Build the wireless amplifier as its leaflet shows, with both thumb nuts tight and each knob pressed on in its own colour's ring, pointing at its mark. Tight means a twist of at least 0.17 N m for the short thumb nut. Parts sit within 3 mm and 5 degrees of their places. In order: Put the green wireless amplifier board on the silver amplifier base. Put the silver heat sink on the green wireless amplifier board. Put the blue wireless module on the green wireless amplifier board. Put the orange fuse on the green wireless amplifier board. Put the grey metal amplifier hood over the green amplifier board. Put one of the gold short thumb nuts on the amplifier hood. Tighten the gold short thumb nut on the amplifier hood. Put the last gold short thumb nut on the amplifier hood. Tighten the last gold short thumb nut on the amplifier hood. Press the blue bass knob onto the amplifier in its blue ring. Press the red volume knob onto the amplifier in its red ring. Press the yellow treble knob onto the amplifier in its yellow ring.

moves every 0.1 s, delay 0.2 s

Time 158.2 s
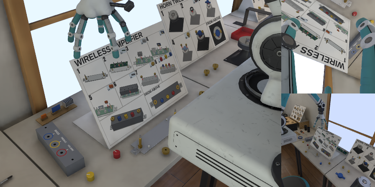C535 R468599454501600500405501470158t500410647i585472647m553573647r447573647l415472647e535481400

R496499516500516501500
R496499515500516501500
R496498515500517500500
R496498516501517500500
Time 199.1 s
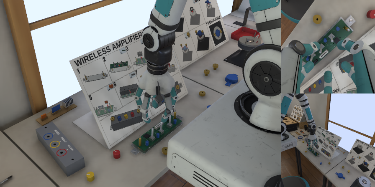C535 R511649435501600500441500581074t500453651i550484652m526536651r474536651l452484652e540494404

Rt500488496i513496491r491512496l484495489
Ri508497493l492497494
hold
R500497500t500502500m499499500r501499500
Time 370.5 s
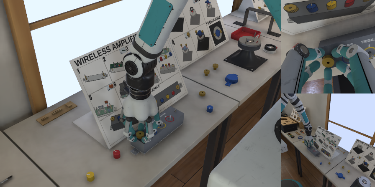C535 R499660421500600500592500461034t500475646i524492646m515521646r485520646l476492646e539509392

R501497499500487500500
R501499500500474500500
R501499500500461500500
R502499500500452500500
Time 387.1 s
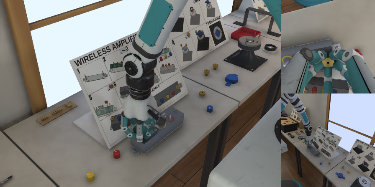C535 R499661422501600500410500543019t500483647i516495646m511514646r490514647l483494646e539509392

R501499500500551500500
R501499500500551501500
R502499500500551501500
R502499500500551500500
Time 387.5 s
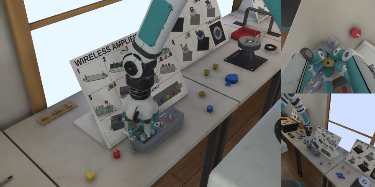C535 R499661422501600500466500594019t500483647i516495646m511514646r490514647l483494646e539509392

R501499500500549500500
R501499500500541501500
R501499500500530501500
R501499500500516500500i484510489m486488490r509482489l519499490
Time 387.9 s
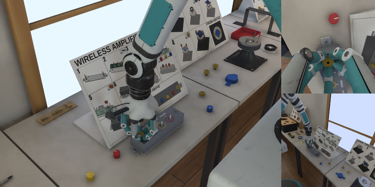C535 R499661422500600500541500591019t500483647i516493646m511514646r491515647l483496646e539509392

hold
R501499500501501500500i484513489m485489490r506481489l519497490
hold
hold
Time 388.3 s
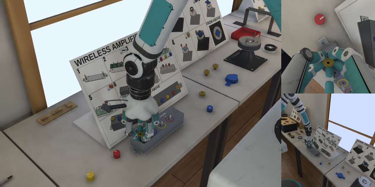C535 R499661421500600500565500576019t500483647i515492646m512513646r493516647l483496646e539509392

Ri485513489r506480488l517503490
Rl516506491
hold
R502499500
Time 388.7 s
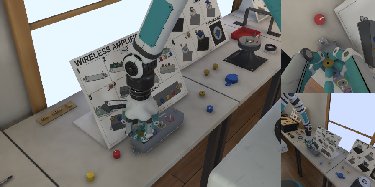C535 R499661421500600500565500576019t500483647i516493646m511514646r492515647l485491646e539509392

Rl515507491
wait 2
R502499500500506500500r506479488l515507491
R502499500500510500500
R502499500500507500500
Ri485513490r505479488l515508491
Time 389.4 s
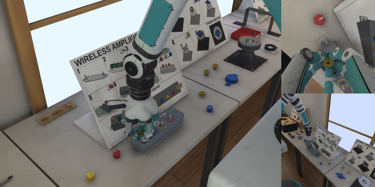C535 R499661421500600501567500574019t500483647i516494646m511514646r491515647l485492646e539509392

hold
hold
R502500500500502500500t501519488i477516481m481480482r511471479l523511483
R502500500500504500500t501524484i470518474m478474475r515466472l530514476
R502500500500506500500t501525483i470518473m477474474r515465470l530514475
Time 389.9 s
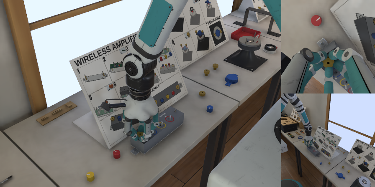C535 R499661421500600501571500570019t500483647i516494646m511514646r491515647l484493646e539509392

R503500500500507500500t501524484i470518474
R503500500500509500500t501524484m477473474r515465471
R503499500499510500500
R503499500499509500500
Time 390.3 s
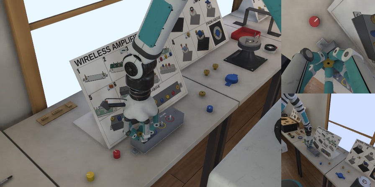C535 R499661421500600501575500566018t500484646i515494646m511514646r491515646l485494645e539509392

R503500500500507500500
hold
R503500500500502500500t501524484i471519475r514465471l530514476
hold
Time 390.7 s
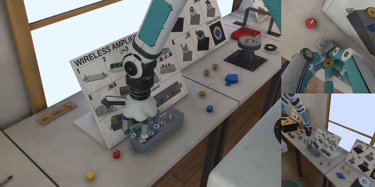C535 R499661421500600500583500556018t500484646i515494646m511514646r491515646l485494645e539509392

hold
Rt500512493i483509489m487485489r510481488l517508489
Rt500499500i499500500m500499500r500499500l501500500
Ri501500500m500501500r499500500l499500500
R502500500r499500500
Rt500500499i500502499m499501499r499500499l500501499
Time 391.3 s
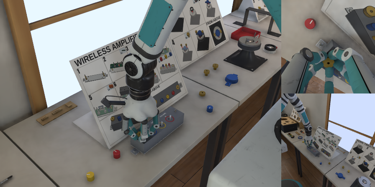C535 R499661421500600500584500555019t500483647i516492646m512514646r492516647l484493646e539509392

Ri500501499m500501499r499500499l499500499
Rt500496499i504501499m502504499r496503499l495499499
Rt500492500i508500500m504507500r493505500l491498501
Rt500492500i509500500r494504500l492499501
Rt500496501i505500501m501503501r497502501l496500501
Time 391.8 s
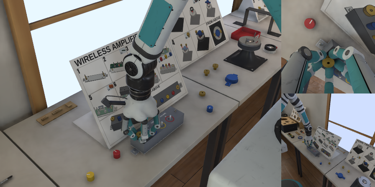C535 R499661421500600500584500554024t500480646i518492646m513516646r490518646l482492645e539509392

hold
hold
R501496500i499500500
R502492500
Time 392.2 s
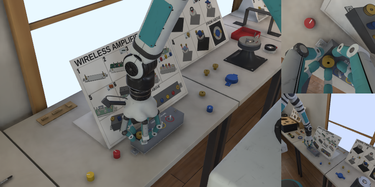C535 R499661421500600500584500554037t500473647i526492647m516522647r485521647l475492646e539509392

R502488500
R501485501500498501500i501500500m501500500
R504483503500491500500i501500500
R507484507500485500500t500499500m501501500r499501500l499500501
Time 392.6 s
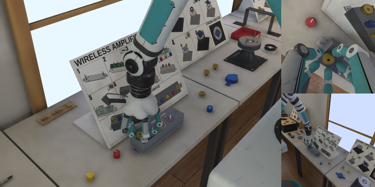C535 R499658421500600500584500554036t500474647i525492647m515521647r485521647l475492646e541507391

R512489513500483500500
R516494518500482500500i501499500l499500500
R518497520500482500500
R519497521500482500500t500499500m500501500r499501500
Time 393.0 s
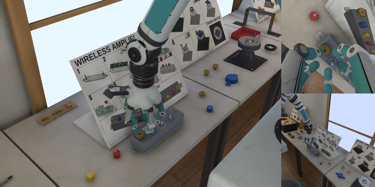C535 R502652425500600500572500569038t500473647i526492647m516522647r484522647l474492647e546504390

R519498521500482500500i501500500l499499500
R519498521500482500500i501500500m501501500
R519498521500482499500t500499500l499499500
R519499522501483499500r500501500l499500500
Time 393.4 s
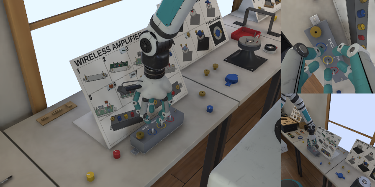C535 R510651434499600500550500587040t500472647i527491647m516523647r483523647l474492646e550504394

R518500522501483500500
R519501521500482500500t500499500i501500500m500501500l499500500
R519501521500482500500r499501500
R519501521500482500500
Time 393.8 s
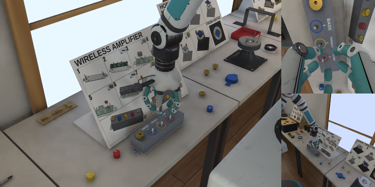C535 R518651444500600500525500597041t500471647i527491647m517523647r483523647l473491647e554504398

R519501521501482500500
R519501521501483499500m501501500l499500500
R518501521500483499500
R518500521500482500500
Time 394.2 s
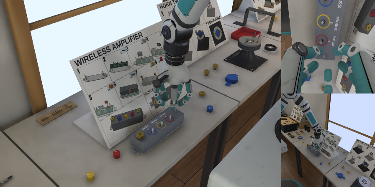C535 R526652453500600500497500600043t500470647i528491647m517524647r482524647l472491647e557506403

R518500521500482500500
R518501521501482500500t500499500i501499500
R518502521501482500500
R519501521500483500500
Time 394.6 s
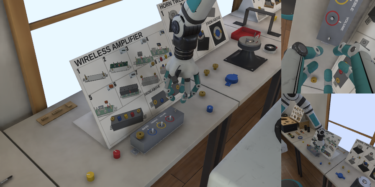C535 R534652463500600500470500595044t500470647i528491647m518525647r482524647l471491647e561508408

R519501520500483499500
R519502520501482499500
R518503520501482500500
R518504520500482500500
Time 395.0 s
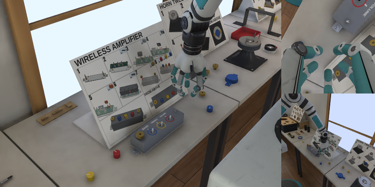C535 R542653473500600500445500584045t500470647i529490647m518525647r482524647l471491647e564511413

R518505519500482500500
R518506519500483500500
R518506519501483500500
R519507519501482500500
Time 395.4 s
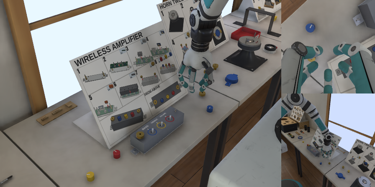C535 R550655482500600500424500565045t500470647i529490647m518525647r482524647l471491647e568515419

R517509517500482499500
R514511515500483499500
R509516509501483500500
R504519504501483500500
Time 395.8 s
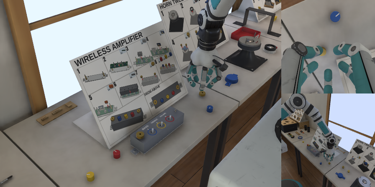C535 R557659491500600500409500542045t500470647i529490647m518525647r482524647l471491647e571520424

R502518501501486500500
R501515500501490500500
R500511498500495500500
R500507499
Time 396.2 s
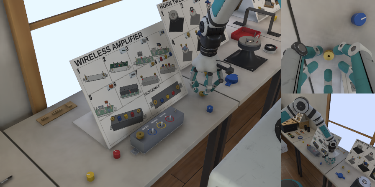C535 R560667494500600501402500518045t500470647i529490647m518525647r482524647l471491647e572526429

hold
hold
hold
hold
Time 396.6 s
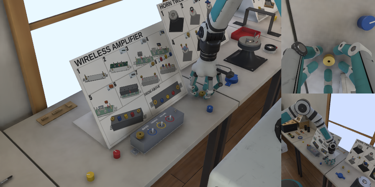C535 R560671494500600500401500513045t500470647i529490647m518525647r482524647l471491647e571528431

hold
hold
R500499498
R499499498
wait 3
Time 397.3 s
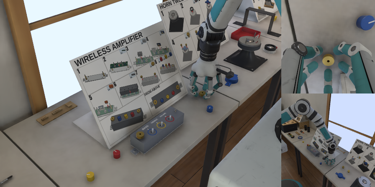C535 R560671493500600500401500514045t500470647i529490647m518525647r482524647l471491647e571528431

R500500499t500502499i498501499m499498499r501498499l502500499
R500501499t500505498i494502498m496494498r504494497l506502498
R500502499t500502500i499501500m499499500r501498500l501500500
R501501498t500503501i497501501m498498501r502498501l503501501
R501500498t500503499i496502499m497496499r503497499l504501499
Rt500501500i499500500m500499500r501500500l500500501
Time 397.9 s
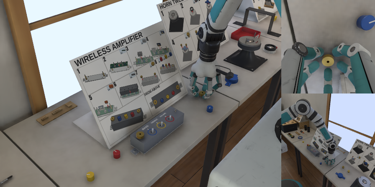C535 R560672493500600500401500514037t500473646i526492646m516521646r485521645l475492645e571529431

Rt500502500i498501500m499498500r501499500l502501500
Rt500503501i497501501m498497501r501498501l503501501
Rt500504500l504501500
Rt500505500i495501500m497496500r502496500l505501500
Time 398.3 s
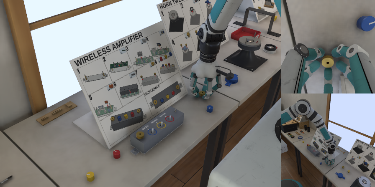C535 R560672493500600500401500514033t500475646i524492646m515520646r486520646l476492647e571529431

Rt500505500i495502500m497496500r503496500l505502500
Rt500505500i495502500m497496500r503496500l505502500
Rt500505500i495502500m497496500r503496500l505502500
Rt500501499i498501499m498498499r501498499l503501499
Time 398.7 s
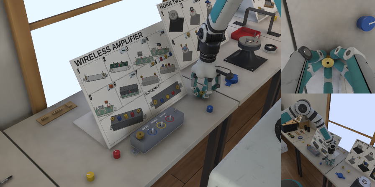C535 R560672493500600500401500514024t500480647i519494647m512516647r488517647l481493647e571529431

Rt500506497i491503495m494492495r505492495l509503495
Rt500511493i485505490m490486490r509487490l516505490
Rt500513493i482506489m488484488r511484489l519507488
Rl518507489
Ri483505490m489485489r510485490
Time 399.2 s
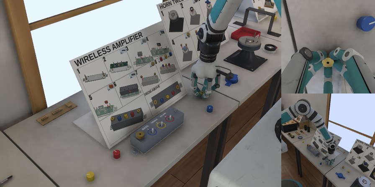C535 R560672493500600500401500514020t500482646i517495647m510514647r489515646l483494647e571529431

hold
Rm490485489
hold
R500498500
R500497500
R500495499
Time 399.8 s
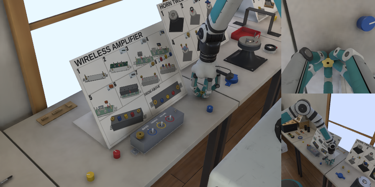C535 R560672493500600500401500514019t500483646i516495646m510514646r490515646l483494647e571529431

R500493499
R500490499
R501488499
R501487499
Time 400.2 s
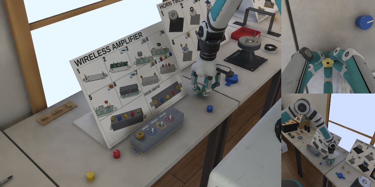C535 R560670493500600501401500514019t500483646i516495646m510514646r490515646l483494647e571528431

R501487499
R500489499m490485490l517508489
R500491499
hold
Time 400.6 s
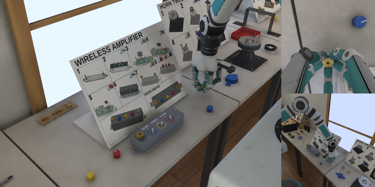C535 R560665493500600501401500514019t500483646i516495646m510514646r490515646l483494647e572524428

R501498499
hold
hold
R499498498500496500500
R498496497500492500500
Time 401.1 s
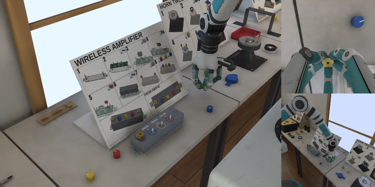C535 R560663493500600500401500514019t500483646i516494646m510514646r490515646l483494646e572523427

R497494495500489500500
R496493493500486500500
R494491492500484500500
R493490491500483500500t500512493i484506490r509484490
